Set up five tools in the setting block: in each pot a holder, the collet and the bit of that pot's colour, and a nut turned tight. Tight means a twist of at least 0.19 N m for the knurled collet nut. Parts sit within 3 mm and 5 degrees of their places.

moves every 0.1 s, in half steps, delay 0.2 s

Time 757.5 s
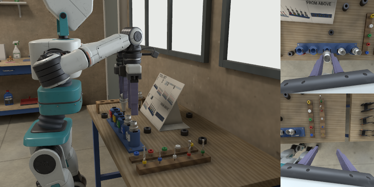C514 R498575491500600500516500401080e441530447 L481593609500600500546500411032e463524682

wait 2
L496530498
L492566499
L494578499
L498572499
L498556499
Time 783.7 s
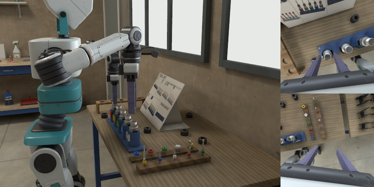C514 R497574495500600500491500400080e443529448 L464610655500600500513500401054e420532715

R497498507 L503430571
L501434575
L502436578
L503438580
L504442579
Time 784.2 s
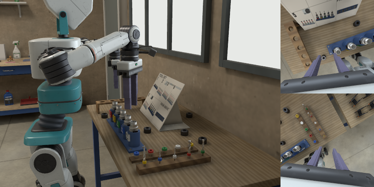C514 R496573500500600500464500407046e445528449 L465590672500600500513499401054e405530718

L504450570
L502458558
L500476533
hold
hold
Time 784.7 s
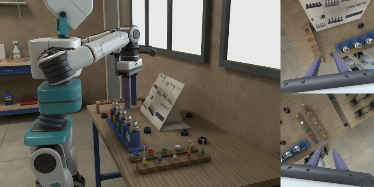C514 R496573500500600500464500407046e445528449 L465575692500600499513499401054e398530718

hold
hold
B500500501
B500500510
B500500526
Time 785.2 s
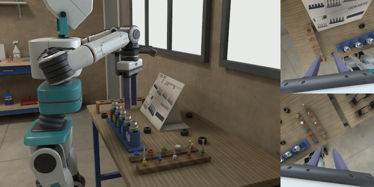C514 R496573500500600500464500407046e445528449 L465574694500600500514500401054e398530718

R501500503 L498500504 B500500542
B500500554
R501500503 B500500562
B500500563
B500500557
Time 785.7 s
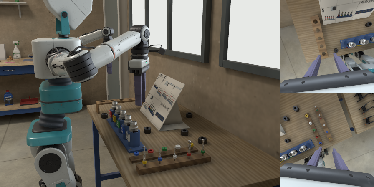C514 R506573515500600500478500402046e460528456 L448574703500600500528500404054e382530717

B500500546
B500500531
R500500497 L501500498 B500500513
L504500498
R500500497
